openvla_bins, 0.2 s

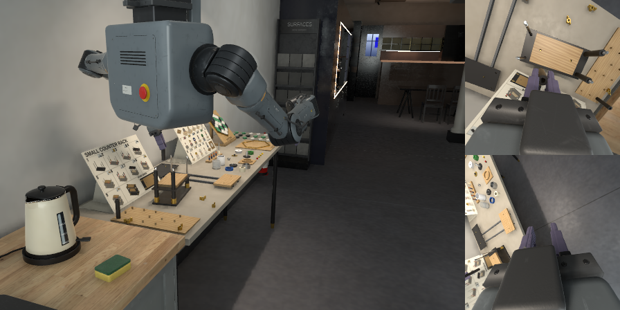R 269 -68 1660, 5 63 78, 77 47 -43, 33. L -345 -43 1849, 32 90 28, -4 31 -95, 18. Base. Camera 690, 2 -96 -26

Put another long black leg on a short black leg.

128 128 128 128 128 128 90 140 109 152 130 103 121 0 128 128 128
